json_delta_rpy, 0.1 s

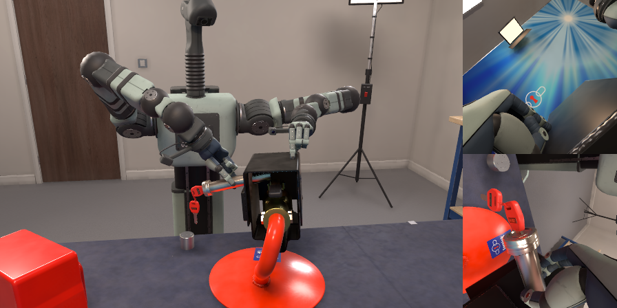R 501 74 236, 50 58 -64, -86 31 -40, 20, tips 13 24 104, 20 55 106, 6 57 105, -9 36 47. L 521 212 303, 67 -24 -70, -66 24 -71, 0, tips 17 -37 68, 14 -43 105, 5 -37 62, -9 -34 56. Camera 1323 -25 565, -95 11 -30, 12 99 0

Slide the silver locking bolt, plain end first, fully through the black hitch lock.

{"right": {"position": {"x": 1.0, "y": 2.7, "z": 0.1}, "rotation": {"roll": 0.8, "pitch": 0.2, "yaw": 0.6}, "grip": 0.06}}
